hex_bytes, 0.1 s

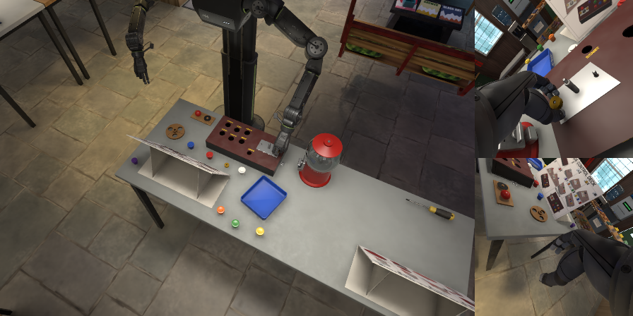R -489 1138 1236, 0 100 0, 21 0 -98, 50, tips 13 8 104, 20 71 106, 5 71 105, -8 34 56, -18 33 50. L 197 1216 820, 0 100 0, 46 1 89, 27, tips 13 -20 104, 20 -60 105, 6 -59 105, -8 -34 55, -18 -33 50. Base. Camera 2090, 0 84 54, 100 0 0

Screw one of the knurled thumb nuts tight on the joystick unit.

8077FC7FC8008008006028008008008008008008008008008008008008008008008057FE8047FD7FF666A4F800800800800800800800800800800800800800800800800800800
